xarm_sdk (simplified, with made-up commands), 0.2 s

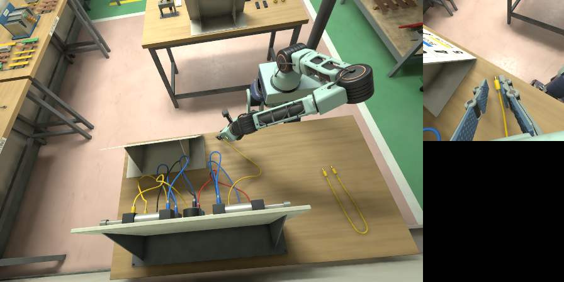R 244 -362 67, -37 -38 -85, -71 70 0, 26. Base. Camera 739 -357 967, -46 -6 -89, 9 99 -11
arm.set_servo_cartesian([244.0, -362.1, 66.6, -179.9, -32.0, -134.8])
arm.set_gripper_position(159)
base.move(0.0, 0.0, 0.0)

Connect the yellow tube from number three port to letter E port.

arm.set_servo_cartesian([244.0, -362.1, 62.6, -179.9, -32.0, -134.7])
base.move(0.3, 0.0, 0.0)
